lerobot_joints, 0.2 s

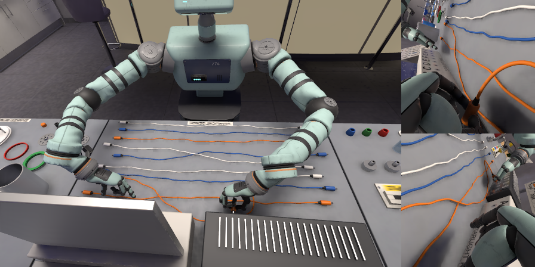R joints 70 61 -40 74 130 -87 -46, 622 -254 57, 25 0 -97, 2 100 0, 61, tips 13 -11 103, 13 89 104, 5 37 62. L joints 78 49 -54 79 115 -66 -47, 640 101 38, 41 -4 -91, 9 100 -1, 5, tips 15 -26 90, 15 -48 92, 6 -37 56. Torso joints 176. Base. Camera 857 60 634, -65 -10 -75, -8 99 -6
{"right_j1.pos": 70.0, "right_j2.pos": 60.7, "right_j3.pos": -40.5, "right_j4.pos": 74.5, "right_j5.pos": 130.2, "right_j6.pos": -87.0, "right_j7.pos": -46.1, "right_grip.pos": 76, "right_thumb_x.pos": 12.8, "right_thumb_y.pos": -10.8, "right_thumb_z.pos": 103.2, "right_index_x.pos": 12.8, "right_index_y.pos": 89.0, "right_index_z.pos": 103.8, "right_middle_x.pos": 4.7, "right_middle_y.pos": 37.0, "right_middle_z.pos": 62.3, "left_j1.pos": 78.4, "left_j2.pos": 48.9, "left_j3.pos": -54.3, "left_j4.pos": 78.7, "left_j5.pos": 115.1, "left_j6.pos": -66.0, "left_j7.pos": -47.0, "left_grip.pos": 6, "left_thumb_x.pos": 15.2, "left_thumb_y.pos": -25.7, "left_thumb_z.pos": 90.4, "left_index_x.pos": 15.3, "left_index_y.pos": -48.2, "left_index_z.pos": 91.6, "left_middle_x.pos": 5.7, "left_middle_y.pos": -37.5, "left_middle_z.pos": 55.7, "t1.pos": 176.5, "forward.pos": 0.0, "left.pos": 0.0, "turn_left.pos": 0.0}

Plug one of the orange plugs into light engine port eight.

{"right_j1.pos": 70.0, "right_j2.pos": 60.6, "right_j3.pos": -40.5, "right_j4.pos": 74.4, "right_j5.pos": 130.3, "right_j6.pos": -87.0, "right_j7.pos": -46.2, "right_grip.pos": 76, "right_thumb_x.pos": 13.3, "right_thumb_y.pos": -10.7, "right_thumb_z.pos": 103.5, "right_index_x.pos": 13.2, "right_index_y.pos": 89.2, "right_index_z.pos": 104.1, "right_middle_x.pos": 4.7, "right_middle_y.pos": 37.1, "right_middle_z.pos": 62.2, "left_j1.pos": 79.4, "left_j2.pos": 48.0, "left_j3.pos": -54.8, "left_j4.pos": 76.8, "left_j5.pos": 116.0, "left_j6.pos": -67.2, "left_j7.pos": -46.1, "left_grip.pos": 0, "left_thumb_x.pos": 15.6, "left_thumb_y.pos": -29.1, "left_thumb_z.pos": 89.1, "left_index_x.pos": 15.7, "left_index_y.pos": -45.8, "left_index_z.pos": 90.5, "left_middle_x.pos": 5.7, "left_middle_y.pos": -37.5, "left_middle_z.pos": 55.1, "t1.pos": 176.5, "forward.pos": 0.0, "left.pos": 0.0, "turn_left.pos": 0.0}
